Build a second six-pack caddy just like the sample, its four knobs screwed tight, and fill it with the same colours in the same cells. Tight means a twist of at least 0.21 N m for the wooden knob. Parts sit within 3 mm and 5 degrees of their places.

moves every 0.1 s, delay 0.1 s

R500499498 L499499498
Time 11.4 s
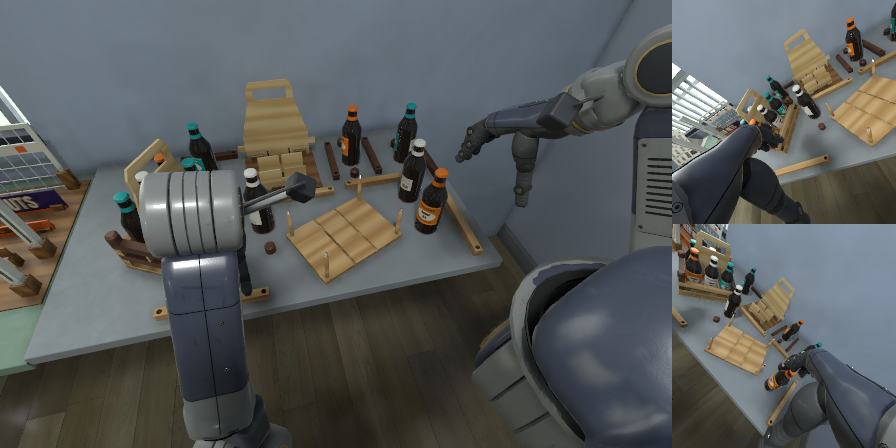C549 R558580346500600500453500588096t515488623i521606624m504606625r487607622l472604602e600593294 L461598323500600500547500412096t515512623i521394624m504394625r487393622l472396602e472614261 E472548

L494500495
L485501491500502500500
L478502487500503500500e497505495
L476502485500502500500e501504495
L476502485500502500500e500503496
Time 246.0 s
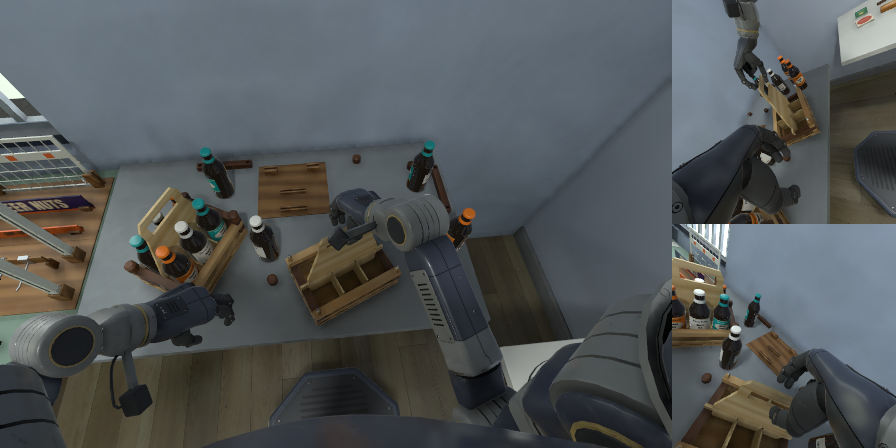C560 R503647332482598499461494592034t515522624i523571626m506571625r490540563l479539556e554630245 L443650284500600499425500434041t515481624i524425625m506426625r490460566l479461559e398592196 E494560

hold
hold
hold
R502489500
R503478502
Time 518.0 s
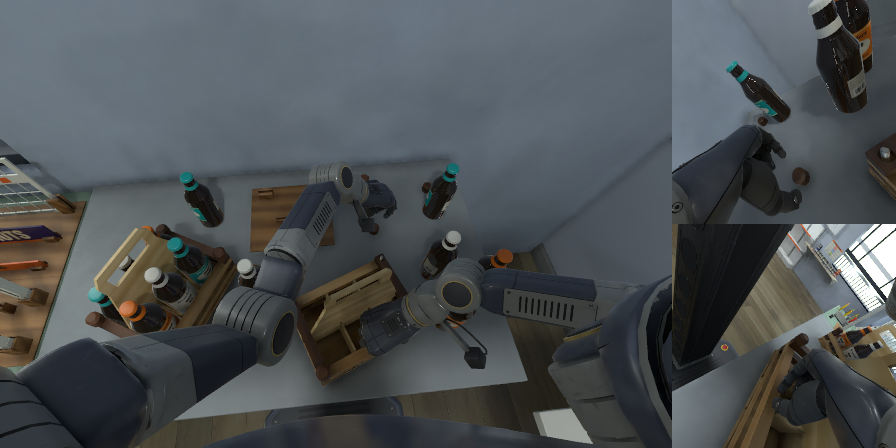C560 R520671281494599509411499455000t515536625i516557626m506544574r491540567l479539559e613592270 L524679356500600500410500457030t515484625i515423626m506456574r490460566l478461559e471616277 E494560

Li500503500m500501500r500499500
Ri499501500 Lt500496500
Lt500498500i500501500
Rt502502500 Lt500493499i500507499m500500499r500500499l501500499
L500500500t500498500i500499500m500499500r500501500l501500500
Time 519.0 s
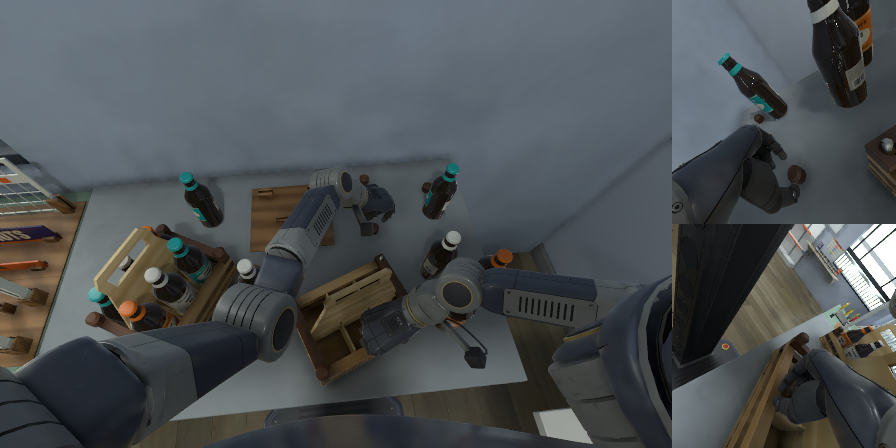C560 R521671281495599509411500455000t516538624i516559625m506544574r491540567l479539559e613591270 L524682356500600500410500457025t515481624i515426625m507456574r490460566l479461560e471615278 E494560

L499505500
Rt501499500 L499505500
Ri500499500 L499505499
Rt501499500 L499505499
Rt500499501 L500505499
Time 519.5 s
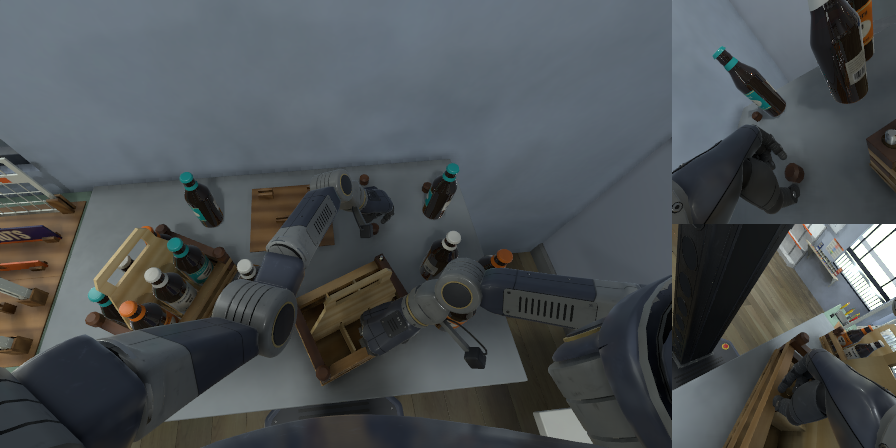C560 R521671281495599509411500455000t516537624i516558625m506544574r491540567l479539559e613591270 L524685357500600500410500457025t515481624i515426625m507456574r490460566l479461560e471615279 E494560

Ri500499501 L500505499
L500505499
L500504499
Rt500499500
hold
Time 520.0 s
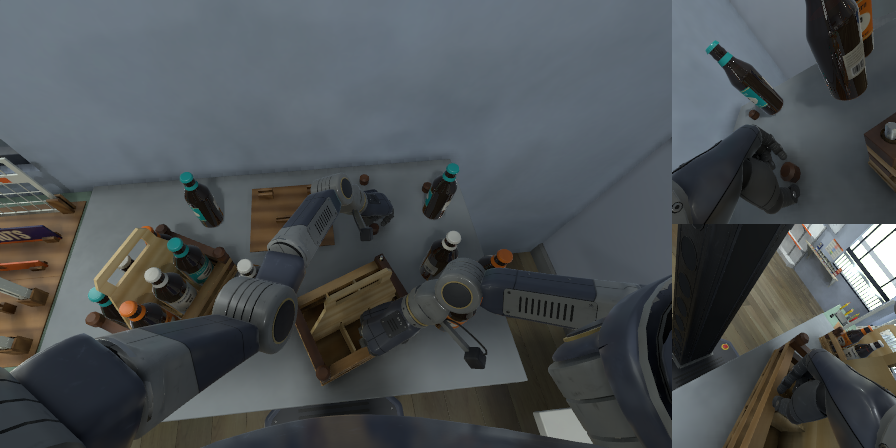C560 R520671281495599509411499455000t516536624i516556626m506544574r491540567l479539559e613591270 L525688356500600500410500457025t515481624i515426625m507456574r490460566l479461560e471614280 E494560

Rt499499500i499501500
Rt499499500 L499500499
Ri499502500
Lt500498500i500502500
Ri499502500 Lt500494500i500505500
hold
Ri499502501 Lt500495500i500505500
Lt500496500i500505500
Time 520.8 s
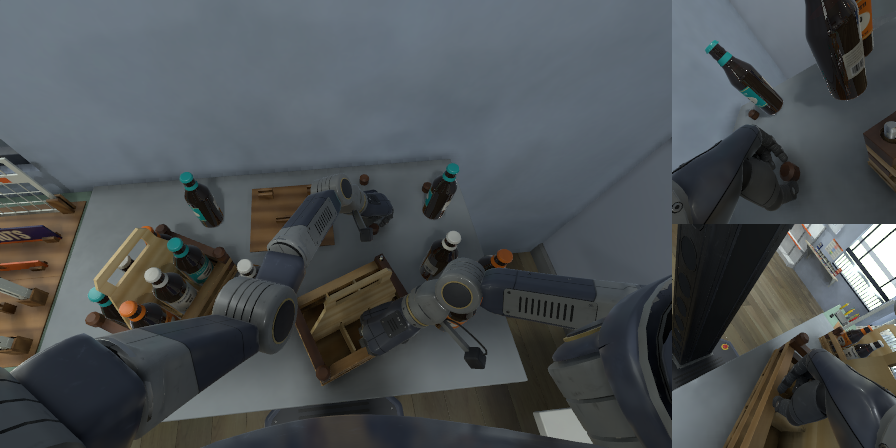C560 R520671281495599509411499455000t516537624i516557625m506544574r491540567l479539559e613592270 L525688356500600500410500457017t515475624i515431625m507456574r490460566l479461560e471614280 E494560

Lt500496500i500505500
Ri499503501 Lt500496500i500505500
Rt498499501 Lt500497499i500504499
Lt500493498i501507498m500500498r500499498l500500498
Ri499504500 Lt501489497i502511497m500500497r500500497l500500497
Lm500500497r500500497l501500497
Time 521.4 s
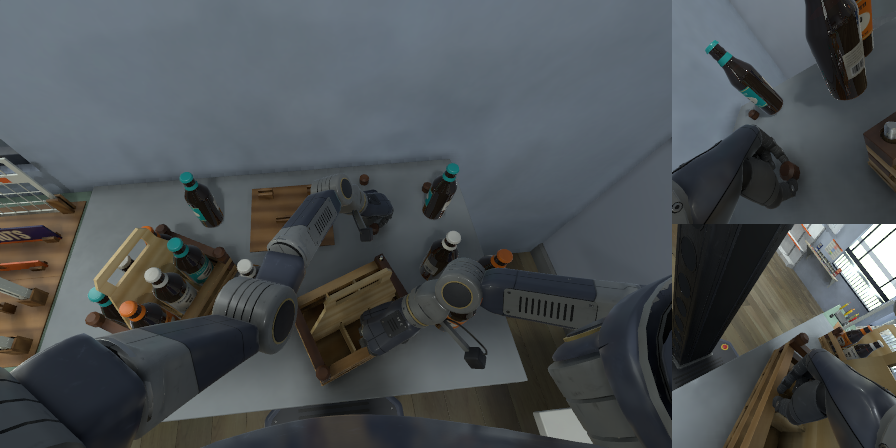C560 R520671281495599509411499455000t515537625i516557626m506544574r491540567l479539559e613591270 L525688356500600500410500457013t515473624i515435625m507456573r490460565l479461559e471614280 E494560

Lt501488497i501511497m500500497r500500497l501500497
Rt498497500 Lm500500497r500500497
Lm500500497r500500497l500500498
Rt498496501 Lm500500497r500500497l500500498
Ri499502501 L499499500
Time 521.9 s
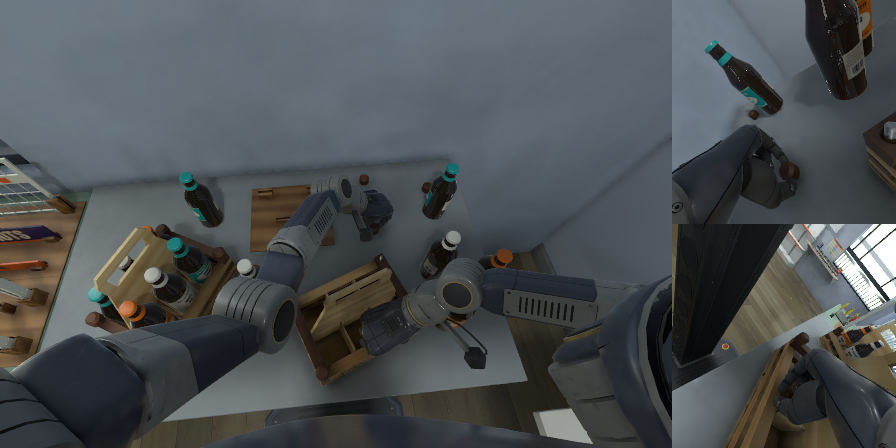C560 R521671281495599509411500455000t515537624i516558625m506544574r491540567l479539559e613591270 L524688356500600500410500457012t515472624i515435625m507456569r490460561l479461555e471614280 E494560

L499493500i502511497m500500497r500499497l500499498
Rt498496501 L500484500
L500480499m500500497
L499480499r499499499l500499499
Rt498495501 L496481498
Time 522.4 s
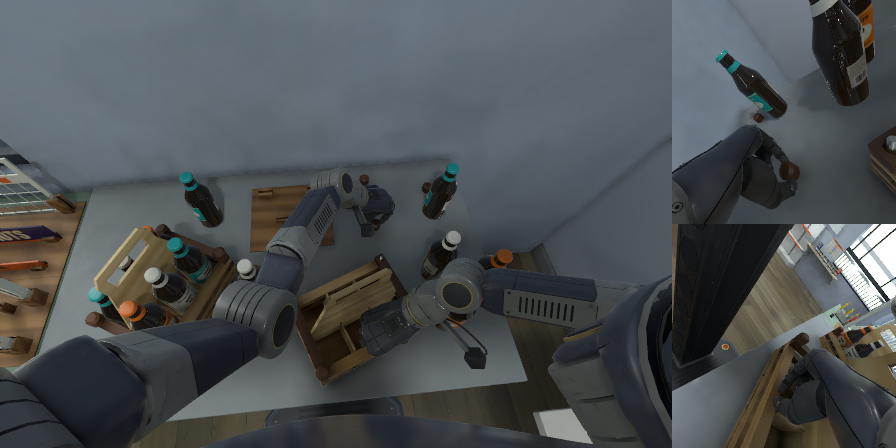C560 R520671281495599509411499455000t515537624i516557625m506544574r491540567l479539559e613592270 L525681356500600500410500457012t515472624i515435625m507456564r490459557l479460552e471615278 E494560

L494481496m500499499r500499499l500499499e501505491
L491482492500499500500
Ri499503501 L489484489500498500500
L486485486500498500500r500498499
L484485484500498500500
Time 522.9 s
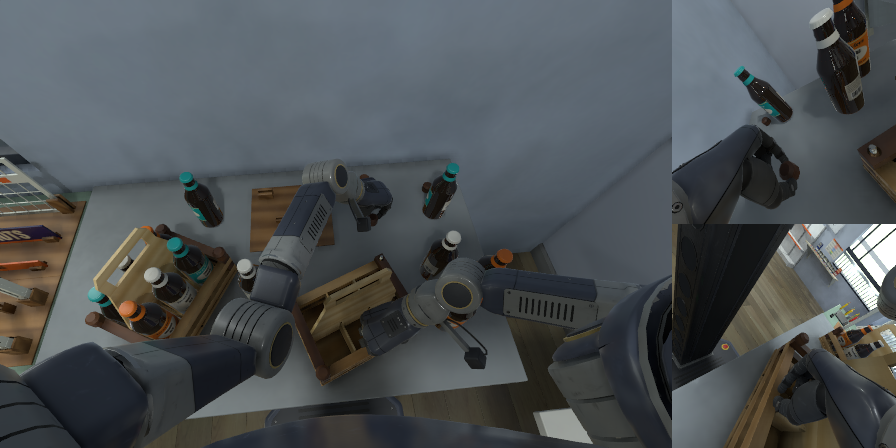C560 R520671281495599509411499455000t515537624i516557625m506544574r491540567l479539559e613591270 L521672354500600500411500455012t515472624i515435625m507455563r490458556l478459551e470619273 E494560

Rt499495501 L483485483500498500500
L482485482500498500500
L481485481499498500500
L481484481499497500500
Ri499504502 L480485480500497500500
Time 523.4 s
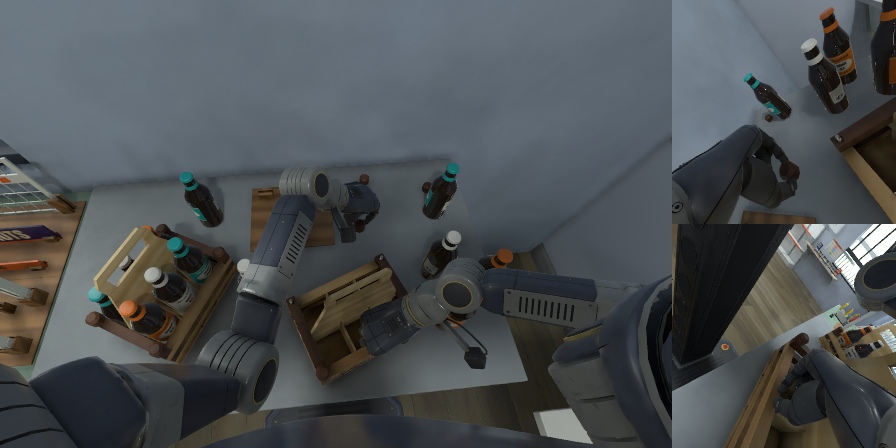C560 R520671281495599509411499455000t515536624i516557625m506544574r491540567l479539559e613591270 L511663343500600501413501451012t515472624i515435625m507455563r490457556l478459551e462626260 E494560

L479488478500497500500
L479492476499497500500
Ri499506501 L480496474499497500500
Ri499507501 L481498474500497500500
L481498475500496500500
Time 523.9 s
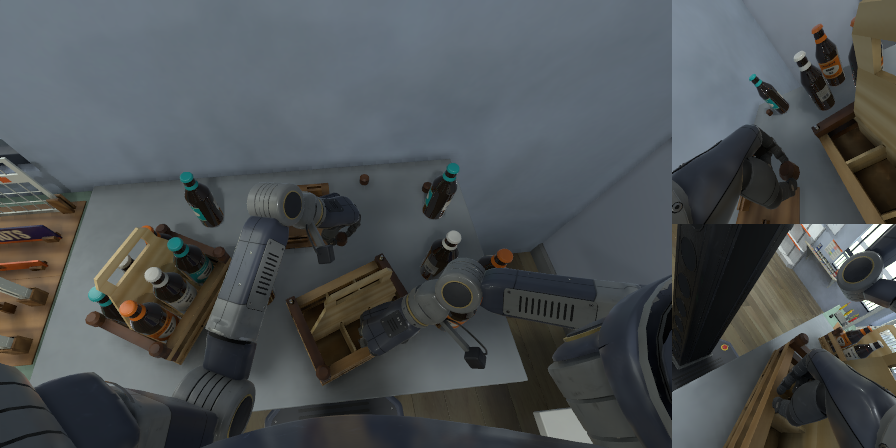C560 R520671281494599509411499455000t515535624i516555626m506544574r491540567l479539559e613591270 L501658332500600501416501446012t515472624i515435625m507455563r490457556l478459551e455629251 E494560

Ri499507501 L482498475499496500500
L482498475499497500500
Rt499496501i499507501 L483498476500497500500
L483499478500497500500
L483499479499497500500
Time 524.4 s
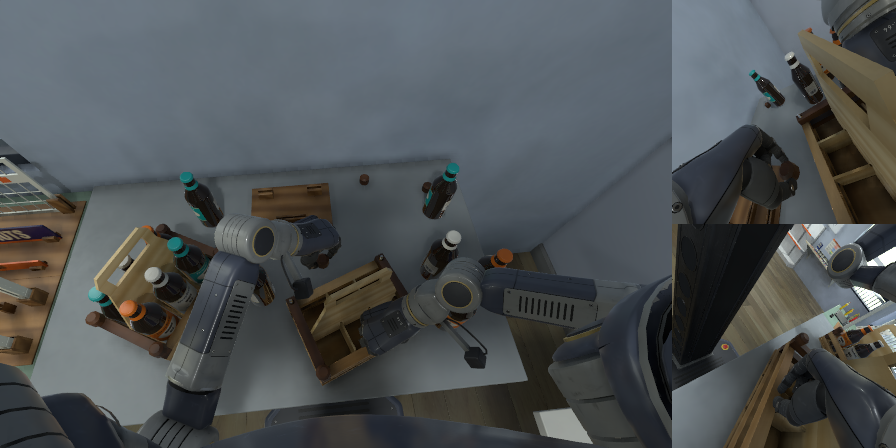C560 R521671281495599509411499455000t515536624i516557625m506544574r491540567l479539559e613591270 L491657319501600501419501441012t515472624i515435625m507455563r490457556l478459551e444630237 E494560

Ri499506502 L484498479499497500500
L485499480500497500500
L485500482500497500500
L485502483
Rt499496501 L486503485500499500500
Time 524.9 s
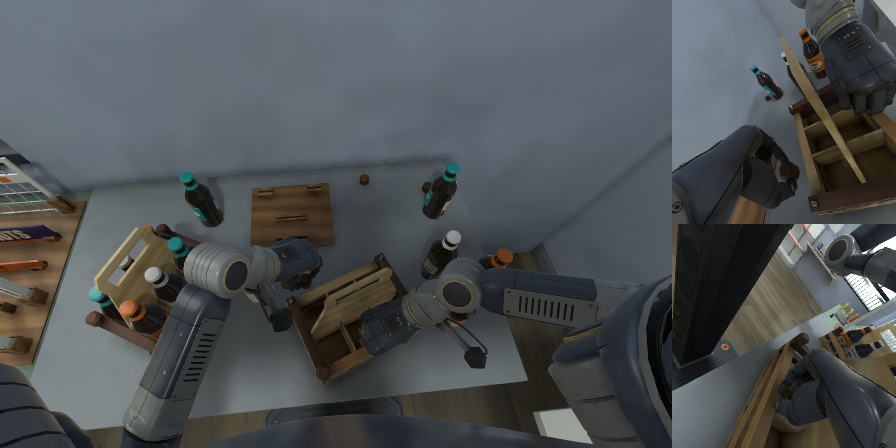C560 R521671281495599509411499455000t515536624i516557625m506544574r491540567l479539559e613591270 L483656308501600501423501436012t515472624i515435625m507455563r490457556l478459551e434628225 E494560

Ri499507502 L485506487e484492483
L486509489e486491485
Ri499508502 L490507493
Rt499497501 L495503497
hold
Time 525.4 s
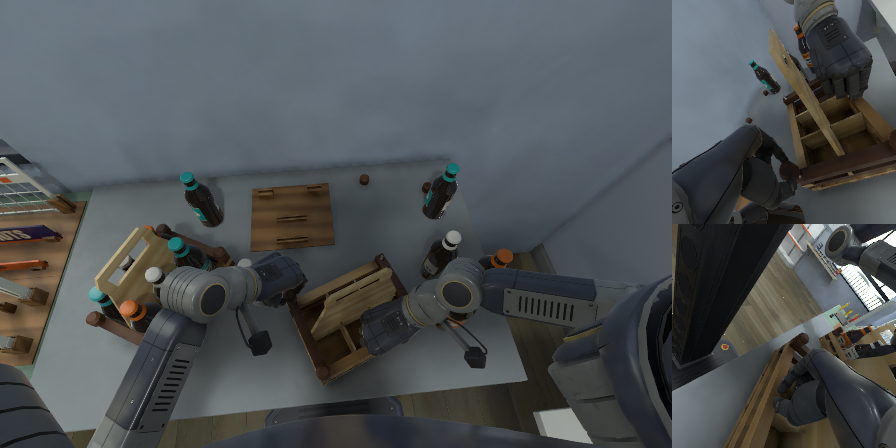C560 R521671282495599509411499455000t515536624i516556625m506544574r491540567l479539559e613592270 L476660302501600501424501435012t515472624i515435625m507455563r490457556l478459551e427624216 E494560

hold
Ri498509502 Lt502489497
L500501500
L501502500
L501502500
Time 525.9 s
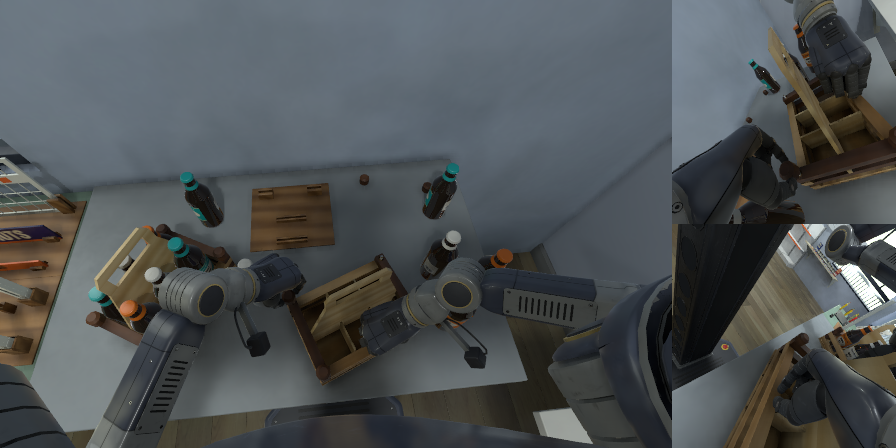C560 R521671281495599509411499455000t515536624i516557625m506544574r491540567l479539559e613592270 L475660302501600501424501435012t516472624i515435625m507455563r490457556l478459551e427624216 E494560

L500503499
L500503499
L499503499
Ri498509502 L499502500
Ri498510502 L499502500500499500500
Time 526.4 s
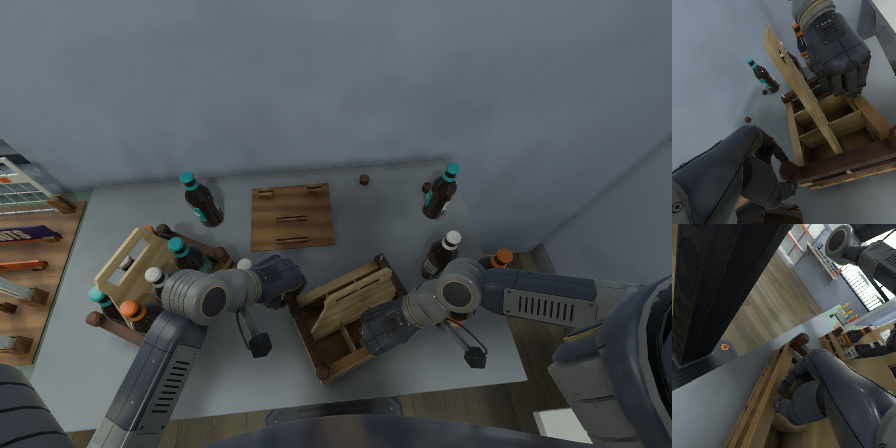C560 R521671281495599509411499455000t515536624i516557625m506544574r491540567l479539559e613591270 L476661301501600501424501435012t516472624i515435625m507455563r490457556l478459551e427624216 E494560

L500502500
L500502500
L500502500
hold
L499502500
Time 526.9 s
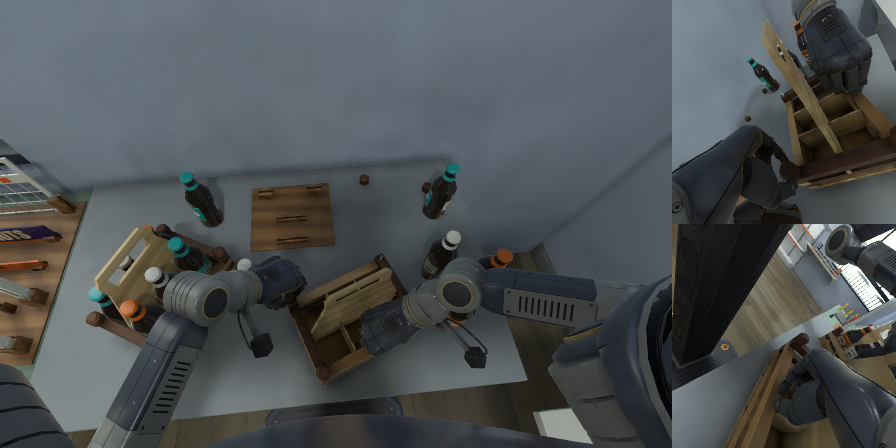C560 R521671281495599509411499455000t515537624i516557625m506544574r491540567l479539559e613591270 L476663302501600501424501435012t516472624i515435625m507455563r490457556l478459551e427624216 E494560

L499502500
Ri498510502 L499502499
Rt499497502 L500502499
L500502500
Ri498510502 L500502500
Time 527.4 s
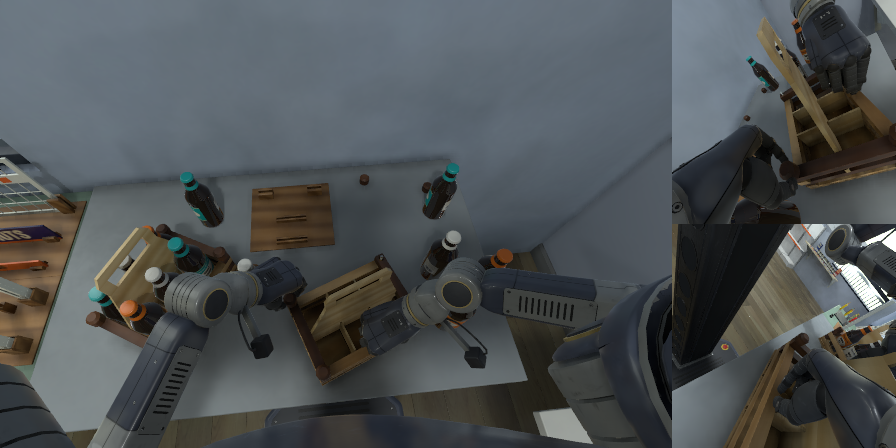C560 R521671282495599509411499455000t515537624i516557625m506544574r491540567l479539559e613591270 L475664301500600501424501435012t516472624i515435625m507455563r490457556l478459551e426623215 E494560

L500502500
Rt500495501 L500503500
R501508500 L499503500
Rt500494501i499507502 L500500500
Rt500494500
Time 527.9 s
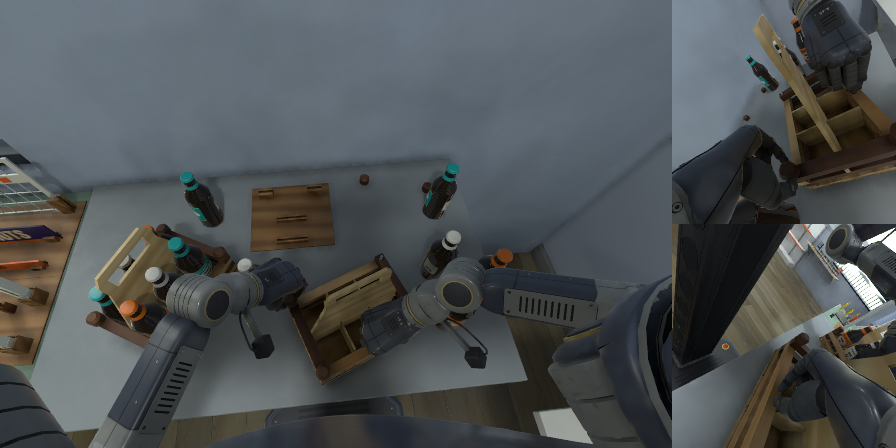C560 R521671282495599509411500455000t515538625i516559626m506544574r491540567l479539559e613591270 L476665302501600501424501435012t516472624i515435625m507455563r490457556l478459551e426623215 E494560

hold
Ri499508501
hold
hold
Rt501498501 Lt501493499i501507499
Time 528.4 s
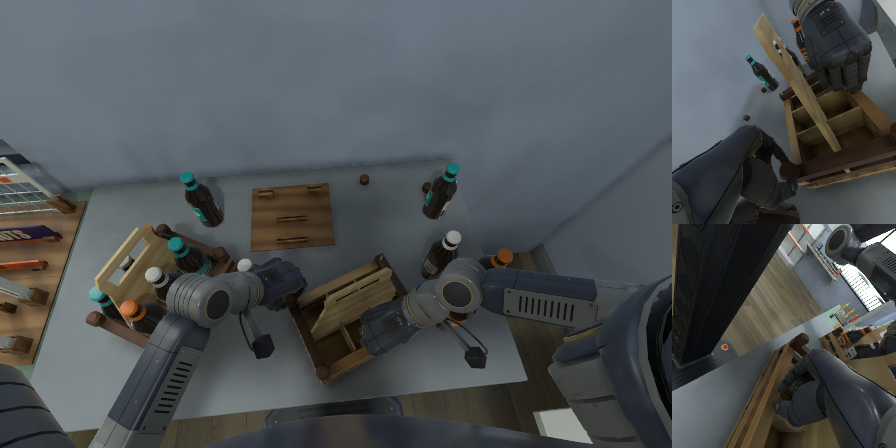C560 R521671281495599509411499455001t515535624i516558626m506544574r491540567l479539559e613591270 L476664302501600501424501435013t516473624i516435626m507455563r490457556l478459551e426623215 E494560

Lt500499500i500501500m500500501r500500501l500500501
R502509500i499507502 Lt500505500i500495500m500500502r500501502l500501502
Rt501498501 Lm500500503r500501503
Lt501503500i499497500m500500503l501501502
Rt501499500i499506501 L499500499t502501500r500500502l501500502
Lm500500502
Lt501498500i500502500r500500501
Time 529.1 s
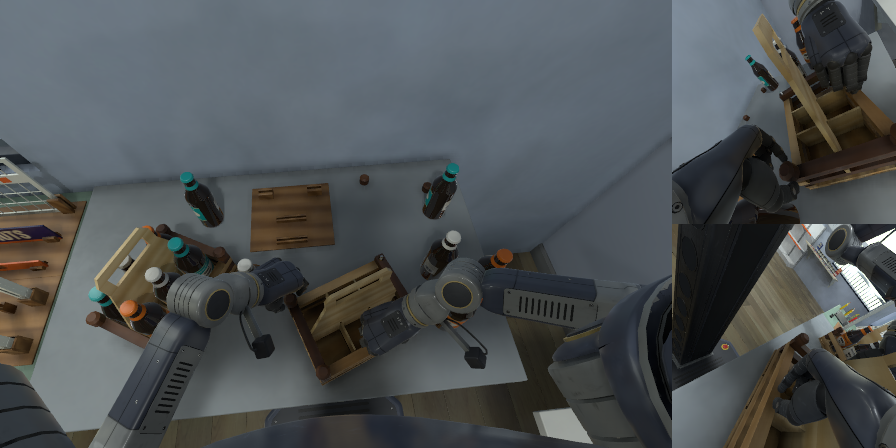C560 R521671281495599509411499455001t515535625i516558626m506544574r491540567l479539559e613591270 L476665301500600501424501435020t517477624i515431626m507455567r490458559l479460554e426623215 E494560

R502508500t501500500 Lt500495499i500505499m500500502r500500501l500500501
Lt500491499i501509499
R502509500 L500500500t500490499i501510499
Rt502501501i499505502 Lt498492499
Lt497493499i502508498r500500501l500500501
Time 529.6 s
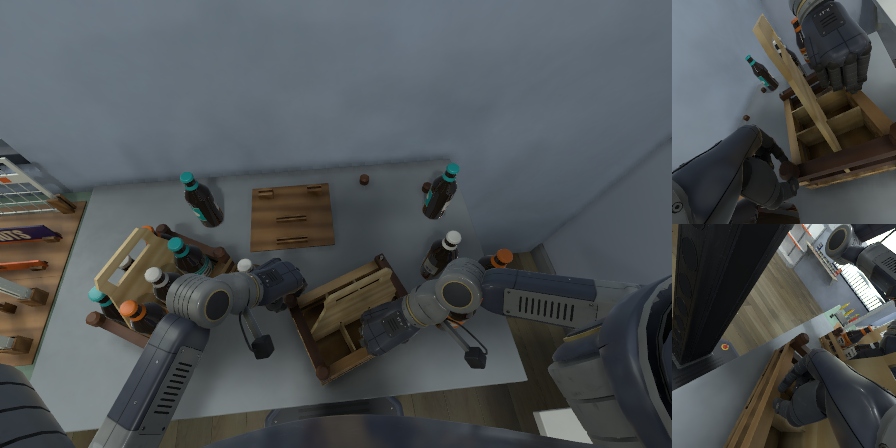C560 R521671281494599509411499455001t515535624i516558626m506544574r491540567l479539559e613591270 L476664301501600501424501435013t517473624i515435626m507455569r490458561l479460555e426623215 E494560

Lt496492498i504508497m500500501
Rt502501500i499505501 Lt494492498i505509497
R502509500 Lt494491498i506509498
Rt502502499 Lt494490498i506510498
Lt495489499i505511498
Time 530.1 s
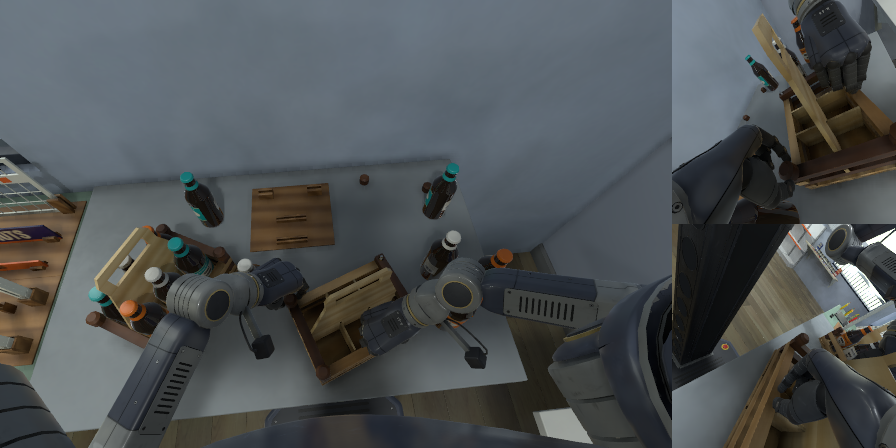C560 R521671281495599509411499455001t515535625i516558626m506544574r491540567l479539559e613591270 L476665301501600501424501435011t510472624i522436625m507455569r490458562l478460556e426623215 E494560

Lt497488499i503511498
Lt499489499
Ri499505501 Lt496498500i503501500
Lt495501500i504498500
Lt496502500i503497500
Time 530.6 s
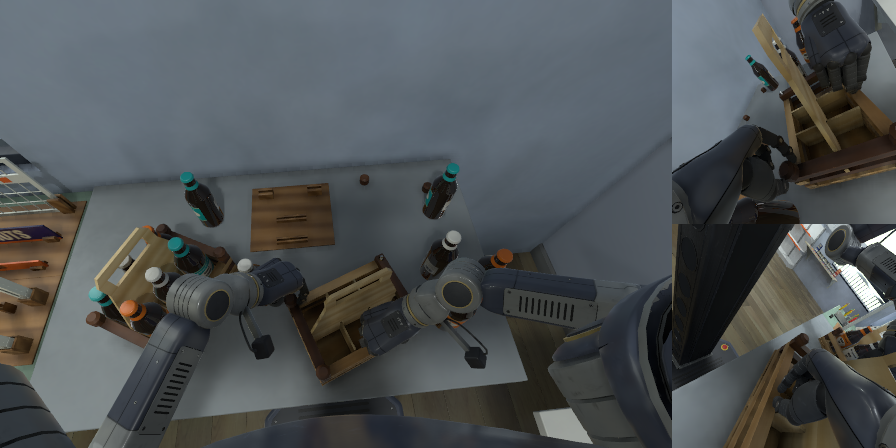C560 R521671281494599509411499455000t515536624i516558626m506544574r491540567l479539559e613591270 L476664301501600501424501435005t501468624i530440626m507455570r490458562l478460556e426623215 E494560

Lt502505500i497494500
Lt510508500i490492500
Ri499504501 Lt516508500i484493500
Lt515504499i487497499
Lt509499499i493502499
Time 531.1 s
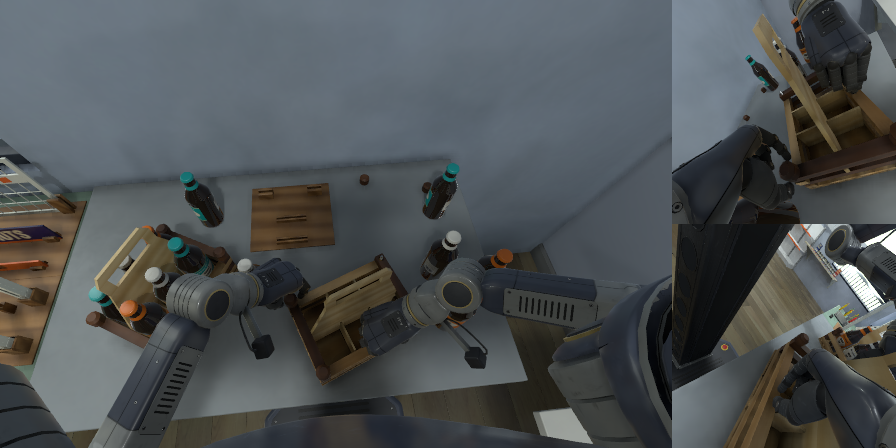C560 R521671281494599509411499455000t515536624i516558626m506544574r491540567l479539559e613591270 L476664301501600501424501435018t511476625i519431626m507455570r490458562l478460556e426623215 E494560

Lt504493499i499507499
Lt501490499i501510499
Lt498492499i501509499
hold
Lt496493498i502508498
Rt501501500 Lt495492498i504508498
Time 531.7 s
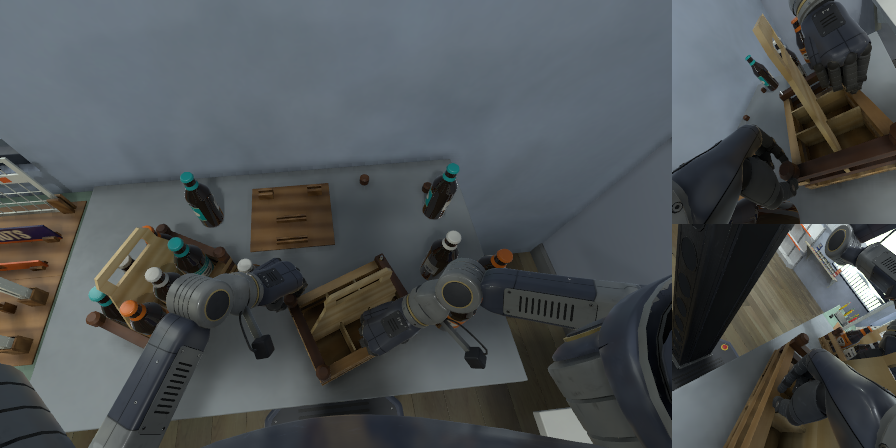C560 R521671281494599509411499455000t515536624i516558626m506544574r491540567l479539559e613591270 L476664301501600501424501435013t516473624i515435625m507455570r490458562l478460556e426623215 E494560

Lt494491499i506509498
Lt494490499i506510498
Lt494489499i505510498
Lt496488499i504511498
Ri500504500
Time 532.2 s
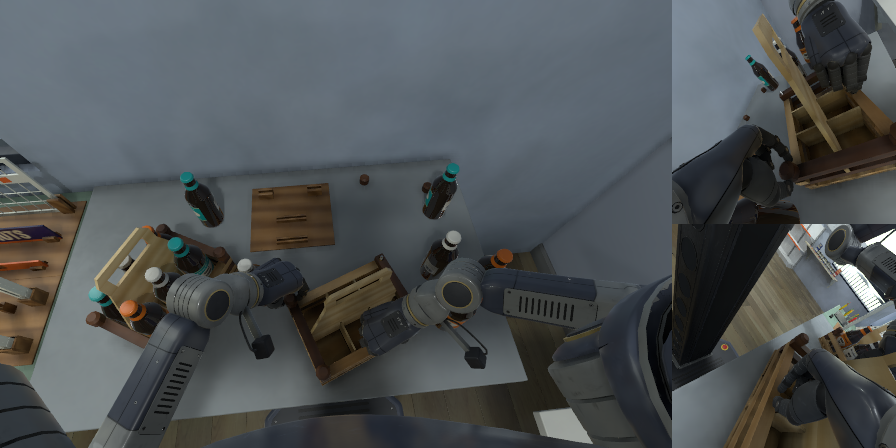C560 R521671281494599509411499455000t515536624i516558626m506544574r491540567l479539559e613591270 L476665301501600501424501435010t507471625i524437626m507455570r490458562l478460556e426623215 E494560

Lt496496499i503503499
Lt495500499i503500499
R502508500i499502501 Lt495501499i504498499
Rt500499500 Lt499504500i500496500
Ri499501501 Lt507507500i493493500
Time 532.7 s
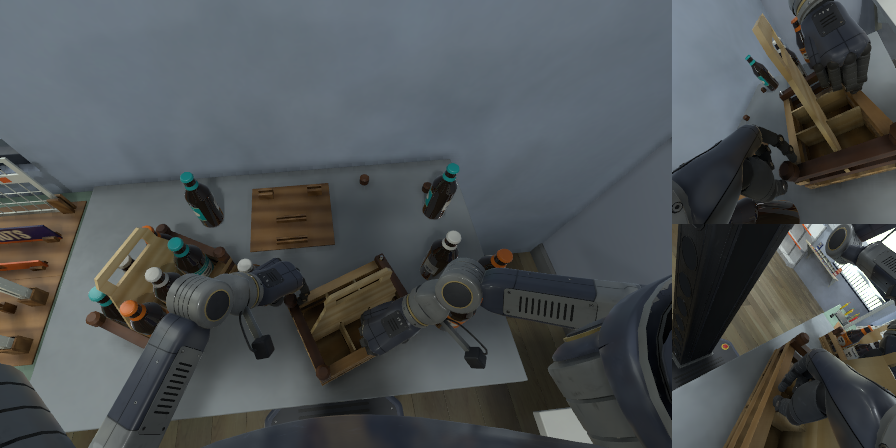C560 R521671281495599509411499455000t515537624i516559625m506544574r491540567l479539559e613591270 L476665301501600501424501435006t498468624i532439625m507455570r490458562l478460556e426623215 E494560

R502509500 Lt514508500i486492500
Rt500500501 Lt517506500i485495500
Ri500502501 Lt512501500i491500500
Lt506496499i497505500
Lt501491499i500509499
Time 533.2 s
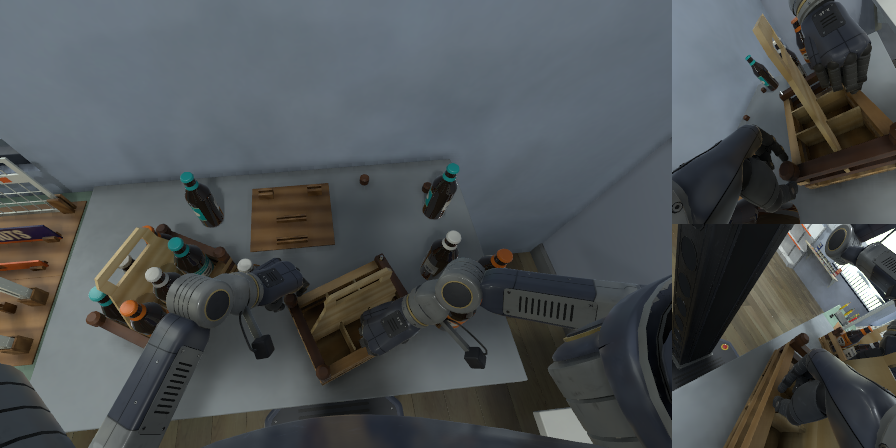C560 R521671281495599509411499455000t515537625i516558626m506544574r491540567l479539559e613591270 L476664301501600501424501435017t517476624i515432625m507455570r490458562l478460556e426623215 E494560

Ri500501501 Lt500491499i501509499
Rt500499500 Lt498492499
R502509500 Lt497493498i502508498
Ri500502500 Lt495492498i503508498
Lt494492499i505509498
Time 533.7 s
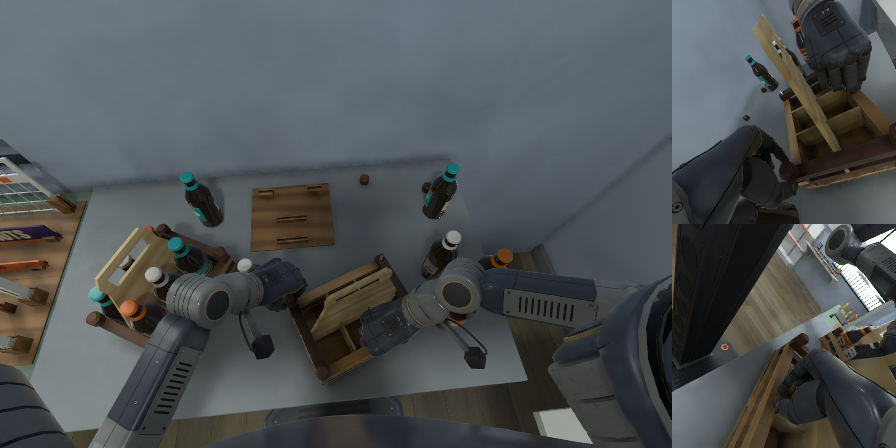C560 R520671281494599509411499455000t515536625i516557626m506544574r491540567l479539559e613592270 L476664301501600501424501435013t516472624i516435625m507455570r490458562l478460556e426623215 E494560

Lt493490499i506509498
Lt494489499i506510498
Lt495488499i504511498
Lt497488498i502511498
hold
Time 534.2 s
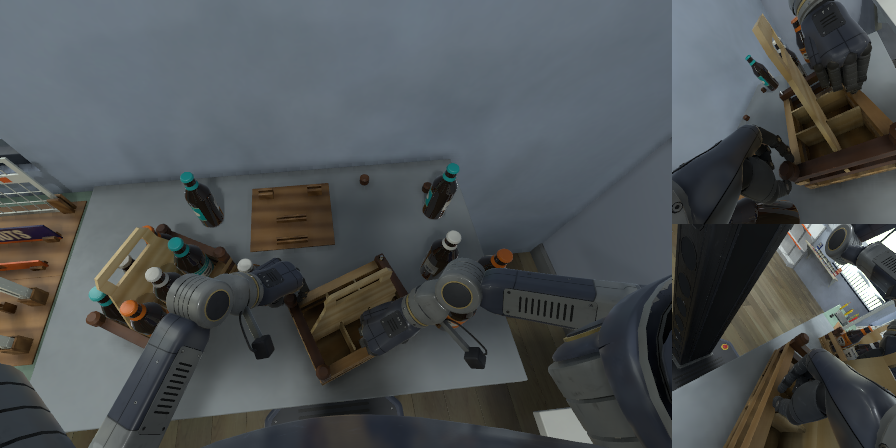C560 R521671281495599509411499455000t515537624i516558626m506544574r491540567l479539559e613592270 L476665301501600501424501435007t505469625i527439626m507455570r490458562l478460556e426623215 E494560

Lt496499499i503501499
Lt495501499i505498499
Lt497503500i503497500
L500500500t504506500i497494500
Lt512508500i489492500
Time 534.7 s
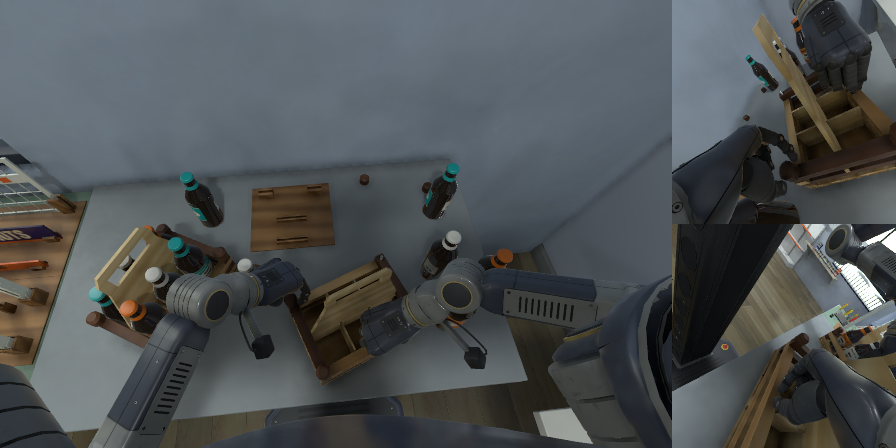C560 R521671281495599509411499455000t515537624i516558626m506544574r491540567l479539559e613592270 L476664301501600501424501435008t499469624i532438625m507455570r490458562l478460556e426623215 E494560

Rt500499500 Lt517507500i484494500
Rt499499500 Lt513503500i487498500
Ri500501501 Lt507498500i493503500
Lt502492499i499508499
Lt501490499i501510499
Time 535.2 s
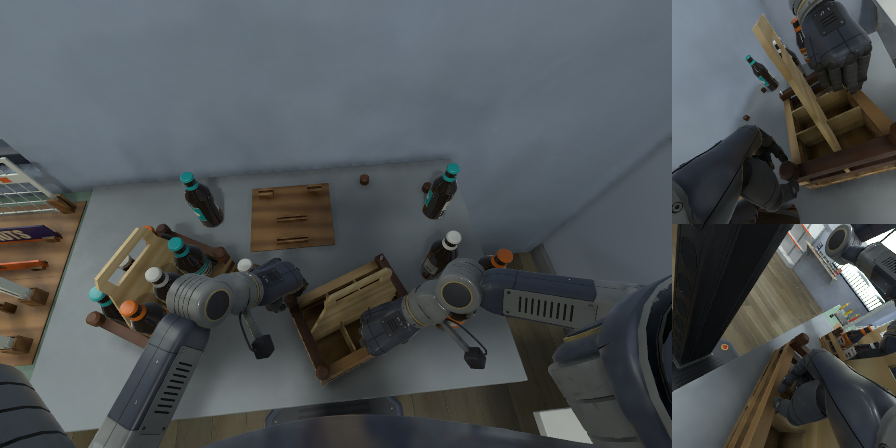C560 R520671281494599509411499455000t515536624i516557626m506544574r491540567l479539559e613592270 L476665301501600501424501435016t517474624i515433625m507455570r490458562l478460556e426623215 E494560

Ri500502500 Lt498492498
Li502508498
Lt496493498i503508497
Lt495492499i505508498
Lt494491499i506509498
Lt494490499i506510498
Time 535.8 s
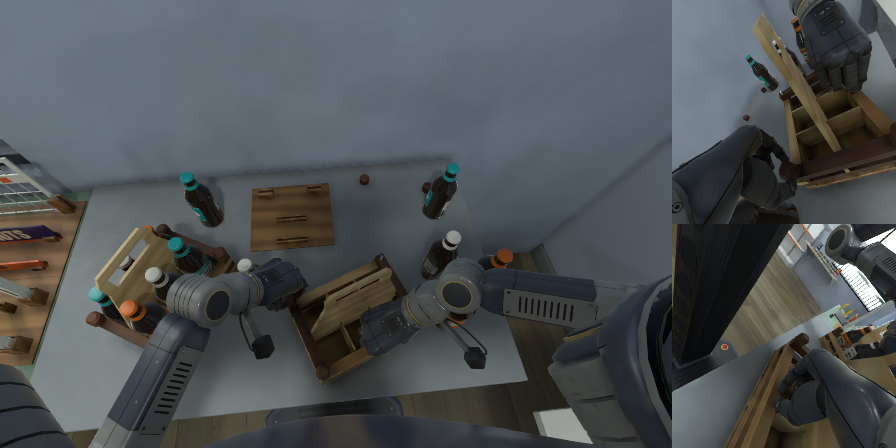C560 R520671281494599509411499455000t515536624i516557625m506544574r491540567l479539559e613592270 L476665301501600501424501435012t513472624i519435625m507455570r490458562l478460556e426623215 E494560

Lt495489499i505511498
Lt496488499i503511498
Li501511498
Lt496497499i503502499
Lt495500499i504499499
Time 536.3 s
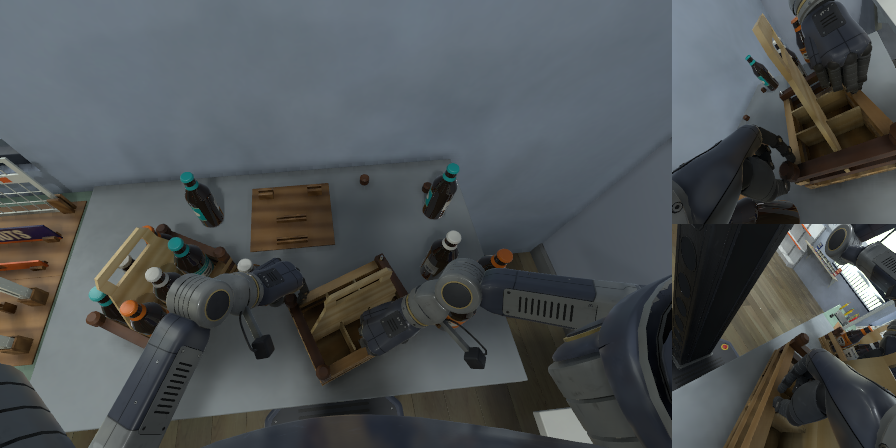C560 R520671281495599509411499455000t515536624i516557625m506544574r491540567l479539559e613592270 L476665301501600501424501435005t503468625i529440626m507455570r490458562l478460556e426623215 E494560

Lt496502499i503498499
Lt501505500i499495500
Lt509508500i492492500
Lt515508500i485492500
Lt516505500i486495500
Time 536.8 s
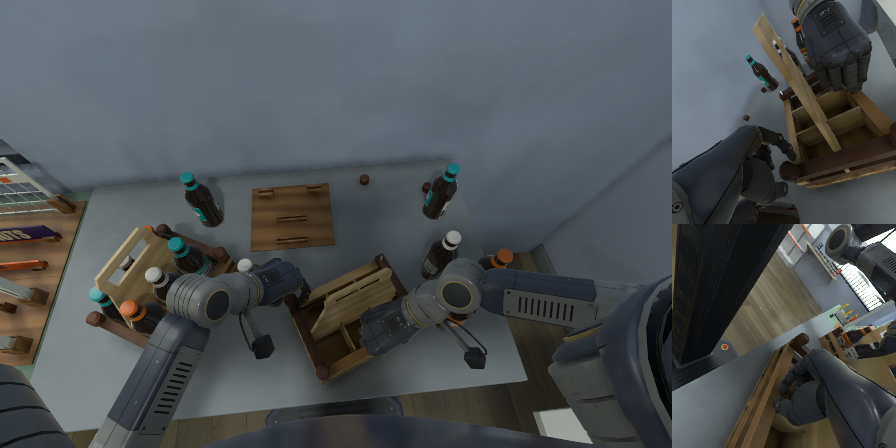C560 R520671281495599509411499455000t515536624i516557625m506544574r491540567l479539559e613592270 L476665301501600501424501435014t505473624i527434625m507455570r490458562l478460556e426623215 E494560

Rt499500500i500501501 Lt510500500i491501500
Lt504494499i497507499
Lt501490499i500510499
Lt498491499i501509499
Ri499503501
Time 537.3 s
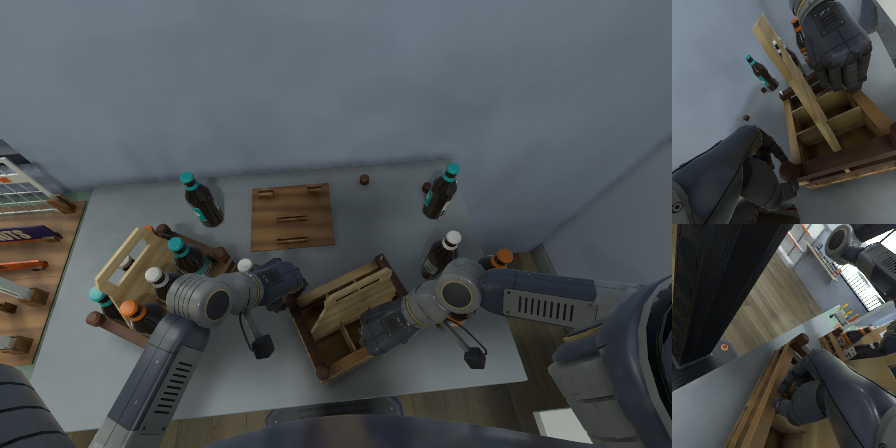C560 R520671281494599509411499455000t515536624i516556626m506544574r491540567l479539559e613592270 L476665301501600501424501435013t517473624i515434625m507455570r490458562l478460556e426623215 E494560

Lt497493498i503508498
Lt496492498i504509498
Rt499501501 Lt494491498i505509498
Lt494490499i506510498
Rt499501500i499504500 Lt494489499i506511498
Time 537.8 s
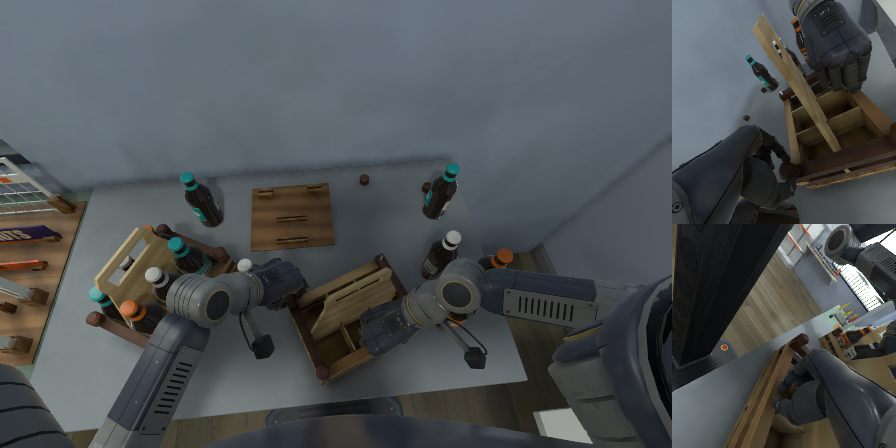C560 R520671281494599509411499455000t515537625i516557626m506544574r491540567l479539559e613592270 L476665301501600501424501435012t510472624i521436626m507455570r490458562l478460556e426623215 E494560

Lt495488499i504511498
Lt497488499i502511498
Lt496496499i503503499
Rt500499500i500502501 Lt495499499i503500499
Lt496501499i504498499
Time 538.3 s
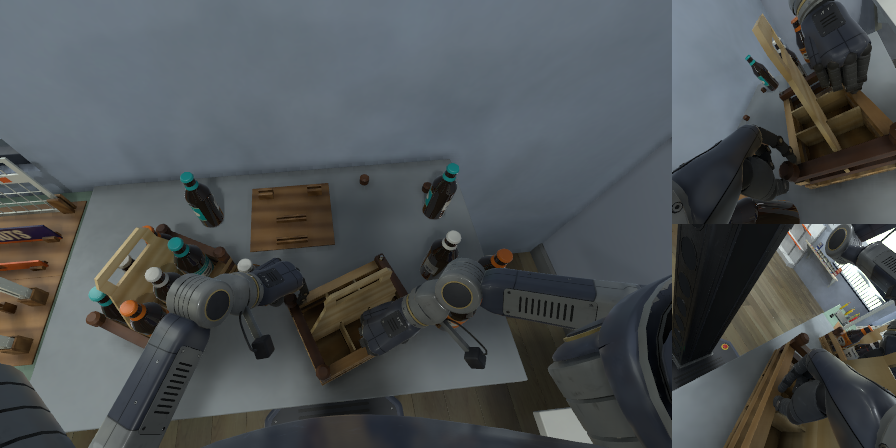C560 R521671281495599509411499455000t515537624i516558625m506544574r491540567l479539559e613592270 L476665301500600501424501435005t501467624i530441625m507455570r490458562l478460556e426623215 E494560

Ri500501501 L500500500t499503500i501496500
Rt500499501 Lt506507500i495493500
Lt513508500i487492500
Lt516507500i484494500
Lt512502500i489499500
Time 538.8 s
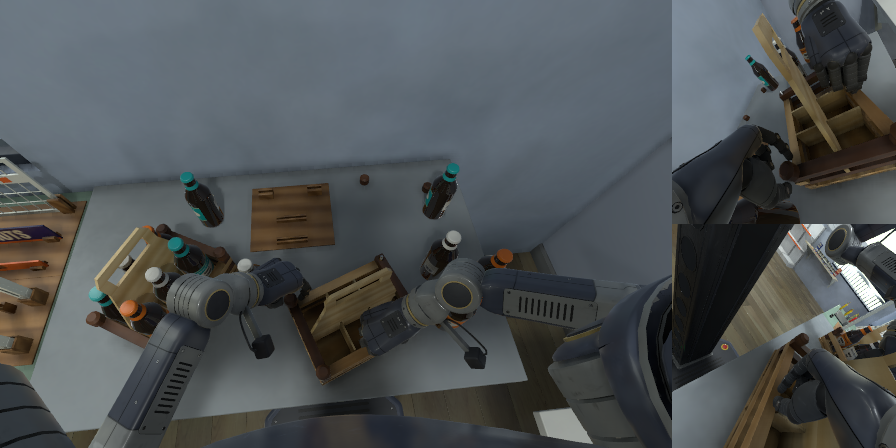C560 R521671281495599509411499455000t515537625i516558626m506544574r491540567l479539559e613592270 L476665301501600501424501435017t511475624i520431625m507455570r490458562l478460556e426623215 E494560

Rt500498500 Lt506497500i495504500
Lt502492499i500509499
Lt501490499i501510499
Rt500498500 Lt498492499
Li502508498
Lt496492498i503508498
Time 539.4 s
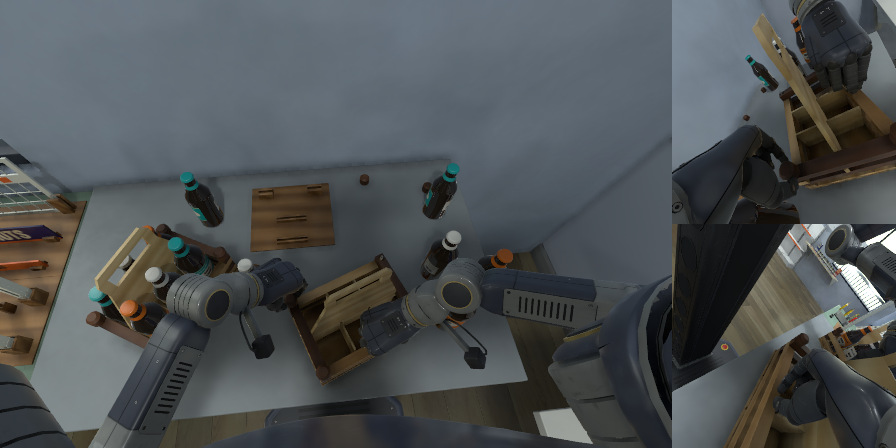C560 R520671281494599509411499455000t515536624i516557626m506544574r491540567l479539559e613592270 L476665301501600501424501435013t516473624i515435626m507455570r490458562l478460556e427623215 E494560

Lt495492498i505509498
Lt494491498i506509498
Ri499503501 Lt494489498i506510497
Ri499504501 Lt494488499i504511498
Lt496488499i503511498
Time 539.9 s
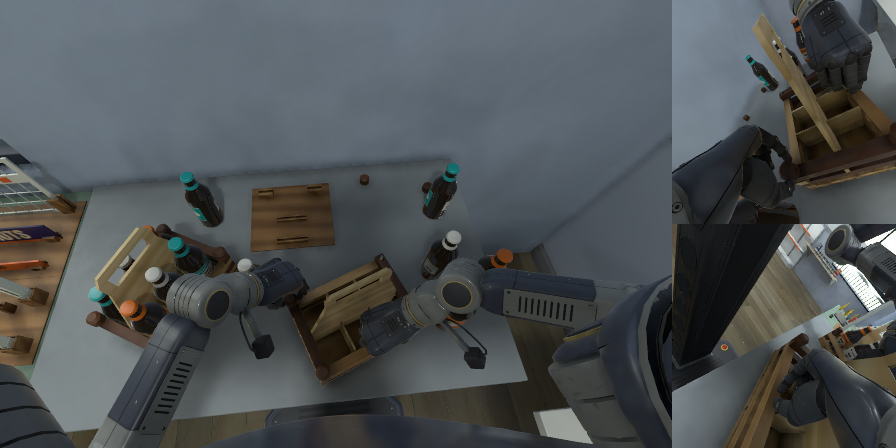C560 R520671281494599509411499455000t515536624i516556625m506544574r491540567l479539559e613592270 L476665301501600501424501435010t508471624i525437625m507455570r490458562l478460556e426623215 E494560

Rt500500501 Li501511498
Lt496498499i503502499
Lt495501499i504499499
Lt497502500i503497500
Lt502505500i497494500
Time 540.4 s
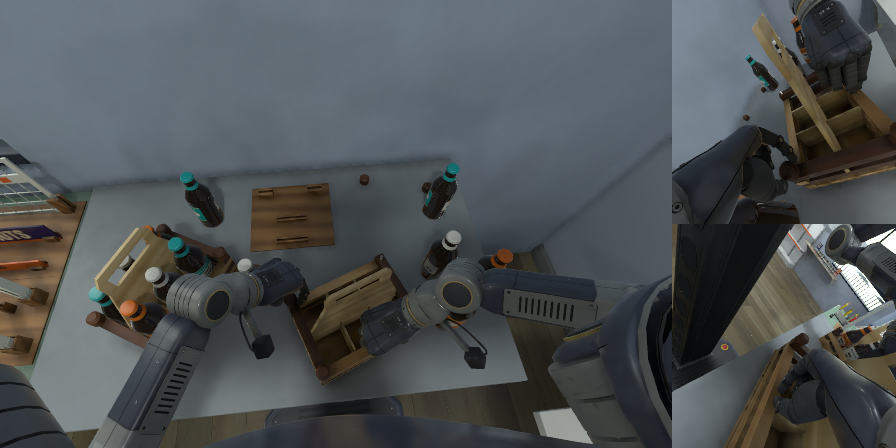C560 R520671281495599509411499455000t515537625i516558626m506544574r491540567l479539559e613592270 L476665301501600501424501435005t499468624i532440625m507455570r490458562l478460556e426623215 E494560

Lt510508500i490492500
Rt501498500 Lt516508500i485493500
Lt515504500i487497500
Lt509499500i493502500
Rt501498500 Lt503493499i498507499
